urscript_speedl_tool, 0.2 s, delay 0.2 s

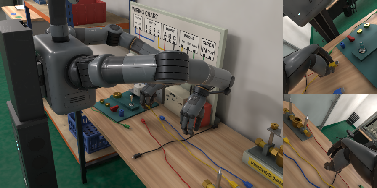R 208 620 929, 3 100 -3, -69 0 -72, 26, tips 17 25 124, 25 68 125, 6 68 125, -13 40 67. L 40 665 1208, -2 100 4, 83 -1 56, 10, tips 16 -33 123, 25 -59 125, 6 -60 124, -13 -40 64. Base. Camera 747, 1 45 89, 100 -2 0

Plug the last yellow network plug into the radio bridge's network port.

speedl(in_tool([0.001, -0.004, 0.036, 0.00, 0.00, 0.00]), a=5) # right
rq_move(186) # right
set_thumb([0.000, 0.000, 0.000]) # right
set_index([0.000, 0.000, 0.000]) # right
set_middle([0.000, 0.000, 0.000]) # right
set_ring([0.000, 0.000, 0.000]) # right
speedl(in_tool([0.154, -0.118, -0.115, -0.02, -0.07, 0.15]), a=5) # left
rq_move(255) # left
set_thumb([0.000, 0.000, 0.000]) # left
set_index([0.000, 0.000, 0.000]) # left
set_middle([0.000, 0.000, 0.000]) # left
set_ring([0.000, 0.000, -0.007]) # left
set_base([0.000, 0.000, 0.00])
